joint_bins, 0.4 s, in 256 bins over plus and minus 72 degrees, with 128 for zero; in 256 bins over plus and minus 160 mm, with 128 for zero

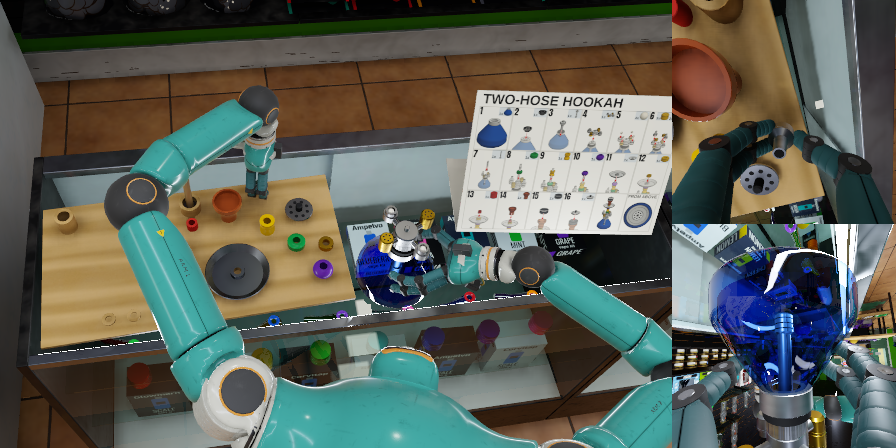R joints 62 56 -52 117 102 -36 -118, 407 32 87, 8 91 -42, -100 8 -2, 90, tips 0 -52 146, 12 62 148, -12 49 147. L joints 99 70 -94 79 -73 80 31, 527 349 44, 1 0 -100, 100 8 1, 17, tips 0 17 145, 12 -17 146, -12 -18 146. Torso joints 486. Base. Camera -257 95 1190, 54 6 -84, 22 -97 7

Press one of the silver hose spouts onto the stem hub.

128 128 128 128 128 128 128 152 128 128 128 128 128 128 128 128 128 138 126 134 139 131 138 132 5 128 128 128 128 128 128 128 128 128 128 128 128 128
